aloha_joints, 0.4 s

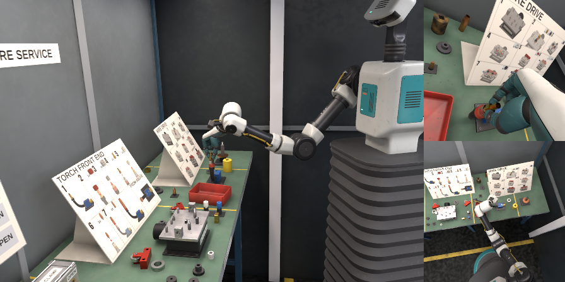R joints 37 -2 81 -32 -92 44, 580 -299 154, 0 -3 -100, 62 -79 3, 2, tips 15 35 124, 16 58 125, 7 45 63, -10 42 56, -22 42 51. Torso joints 456. Base. Camera 775 1044 600, -14 -95 -27, -99 16 -4
[0.652, -0.040, 1.409, -0.562, -1.611, 0.762, 0.02, 0.015, 0.035, 0.124, 0.016, 0.058, 0.125, 0.007, 0.045, 0.063, -0.010, 0.042, 0.056, -0.022, 0.042, 0.051, 0.456, 0.000, 0.000, 0.000]

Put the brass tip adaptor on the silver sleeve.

[0.905, -0.077, 0.894, -0.746, -1.884, 1.552, 0.00, 0.018, 0.049, 0.119, 0.019, 0.043, 0.120, 0.007, 0.044, 0.064, -0.011, 0.042, 0.056, -0.021, 0.041, 0.051, 0.456, 0.000, 0.000, 0.001]
